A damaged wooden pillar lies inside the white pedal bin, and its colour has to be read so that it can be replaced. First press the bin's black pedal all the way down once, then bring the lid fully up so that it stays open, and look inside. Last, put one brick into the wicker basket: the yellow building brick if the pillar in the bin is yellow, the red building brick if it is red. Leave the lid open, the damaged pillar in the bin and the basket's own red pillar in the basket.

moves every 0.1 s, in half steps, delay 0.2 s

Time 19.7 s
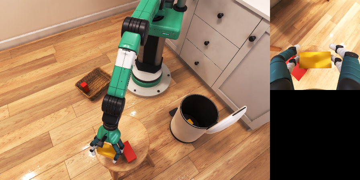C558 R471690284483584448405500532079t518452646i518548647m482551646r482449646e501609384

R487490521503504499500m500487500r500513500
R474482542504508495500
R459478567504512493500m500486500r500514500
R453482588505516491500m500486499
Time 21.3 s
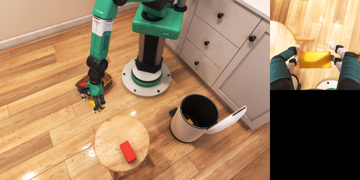C558 R444701352477592467432509572079t518452646i518548647m482551646r482450646e481578404

R472564613506528496500r500520499
R475564610508526496500m500479499
R477566608507526498500
R481568605506528500500m500478499r500521499
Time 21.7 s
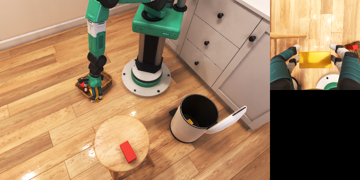C558 R437716378475594476449508586079t518452646i518548647m482551646r482450646e468585410

R482572608506528500500
R480572607506528500500m500477499r500522499
R479572609506528502500
R478572606505528504500
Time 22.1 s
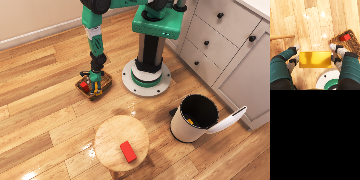C558 R434728397472595484464505593079t518452646i518548647m482550646r482450646e460593413

R481572603505528504500m500476498r500523498
R482572599504530506500
R485572598504530508500m500475498r500524498
R484576600504528508500
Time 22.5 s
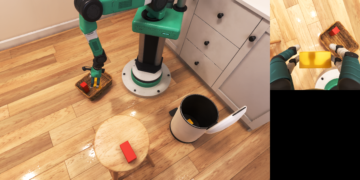C558 R429743419468594493483502599079t518452646i518548647m482550646r482450646e449607422

R482576601503528509500
R482576601502528513500m500474498r500525498
R484576600503528516500
R486574596503528516500m500473498r500526498
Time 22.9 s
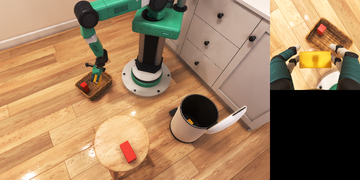C558 R424761442460592503506500600080t518452646i518548647m482550646r482450646e440628436

R485568586503526518500
R484562575503522518500
R486550556504516514500m500472498r500527498
R488534538503510511500
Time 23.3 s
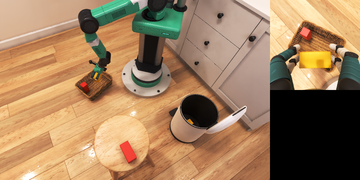C558 R421775460451587512524500597080t518452646i518548647m482550646r482450646e438646448

R494516519m500472497r500528497
R498506508
Rm500471497
Rr500529497
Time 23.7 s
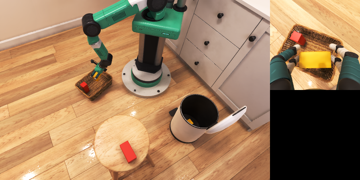C558 R419779465448584515528500596080t518452646i518548647m482550647r482450646e438652452

hold
R498510499m500470497
R494528500r500530497
R493552502
R491570501m500469496
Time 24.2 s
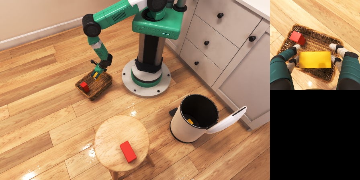C558 R418782466448584515528500596080t518452646i518548647m482550647r482450646e439655453

R493582502r500531496
R492586504
R492582504m500468496r500532496
R491578503
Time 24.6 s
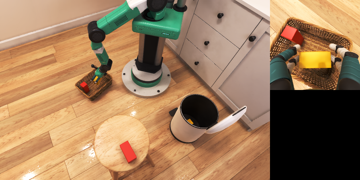C558 R417796466448584515528500596080t518452646i518548647m482550646r482450646e443666454

R492566504
R493550502m500467496r500533496
R496530501
Rm500467495
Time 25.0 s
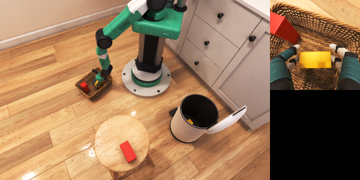C558 R415812467448584515528500596080t518452646i518548647m482550646r482450646e453684458

R500502500r500534495
Rm500466495
hold
Rt500493500i500507500m500472498r500528498
Rt500482500i500518500m500484503r500517503
Rt500485500m500487504r500514504
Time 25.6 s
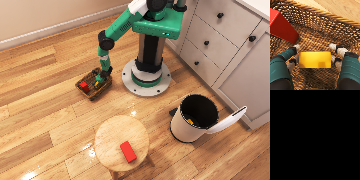C558 R415813467448584515528500596080t518452646i518548647m482550646r482450646e455685459

Rt500489500m500489504r500511504
Rm500492502r500508502
Rm500494501r500505501
Rt500501500m500497501r500502501
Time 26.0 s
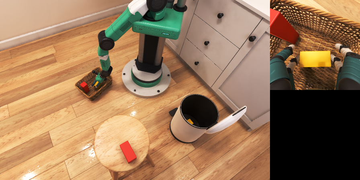C558 R415813467448584515528500596114t518435647i518565647m482551650r482449650e455685459

Rt500501500m500501500r500499500
Rm500503500r500497500
Rm500505499r500495499
Rm500508498r500492498
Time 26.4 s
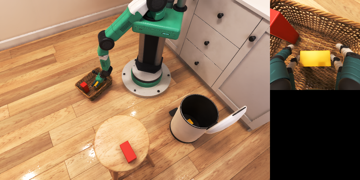C558 R415813467448584515528500596115t518435647i518565647m482552650r482448650e455685459

Rm500510497r500490497
Rm500509497r500491497
hold
R500496500
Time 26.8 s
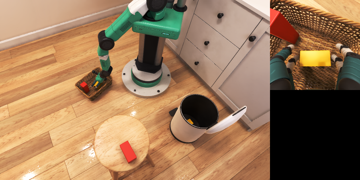C558 R415813467448584515528500596114t518435647i518565647m482561648r482439648e455685459

R504478499
R506456500
R509430499
R511412499
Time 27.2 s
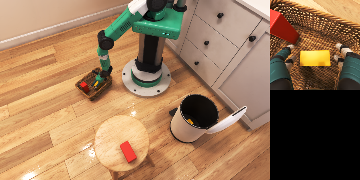C558 R415810467448584515528500596115t518435647i518565647m482565647r482435647e451681458

R509404497
R510400495
R509398492500502500500
R508398494
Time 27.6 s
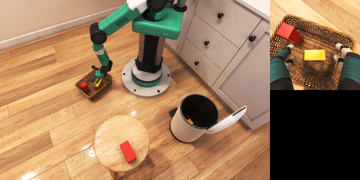C558 R417793466448584515528500596115t518435647i518565647m482565647r482435647e442663454

R508404496
R507414498
R507434498
R506454500
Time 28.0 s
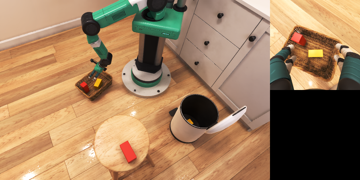C558 R419773465448584515528501596115t518435647i518565647m482565647r482435647e436644451

R504476501
R502492501
hold
hold
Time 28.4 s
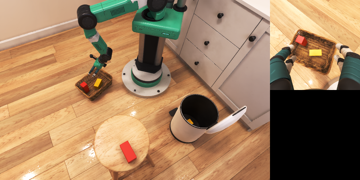C558 R420764465448584515528500596115t518435647i518565647m482565647r482435647e435638451

hold
hold
hold
hold
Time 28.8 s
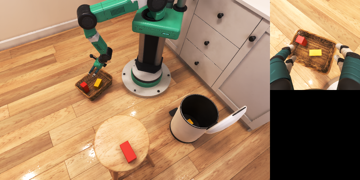C558 R420764465448584515528500596115t518435647i518565647m482565647r482435647e435639450

hold
hold
hold
hold
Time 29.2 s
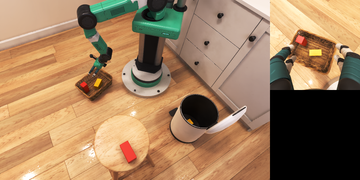C558 R420765465448584515529500596115t518435647i518565647m482565647r482435647e435639450

done
